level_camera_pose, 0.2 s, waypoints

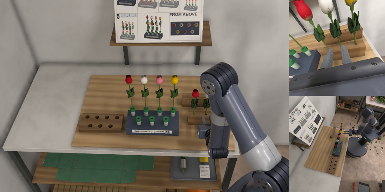R 230 1094 900, -4 30 95, 100 0 4, 24. Base. Camera 2014, -3 72 69, 100 5 0
R557774475496530595600500504024 B500500500

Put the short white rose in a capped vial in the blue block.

R560776479496529595600500504024
